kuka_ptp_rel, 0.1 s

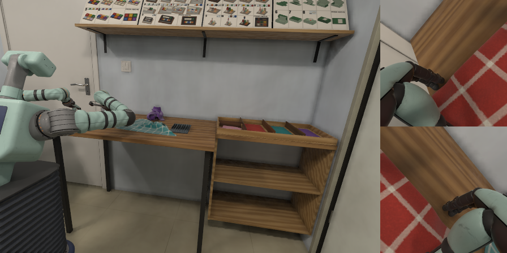R joints 96 54 -49 99 88 -108 94, 671 -126 818, -1 0 -100, 100 1 -1, 81, tips 12 -9 104, 18 86 105, 4 87 105. L joints 106 60 -66 100 90 -95 94, 671 126 816, -1 0 -100, -100 1 1, 81, tips 12 9 104, 18 -87 105, 3 -87 105. Torso joints 53. Base. Camera -499 -850 1158, 95 13 -27, 15 -99 6

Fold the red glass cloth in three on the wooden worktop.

; hold
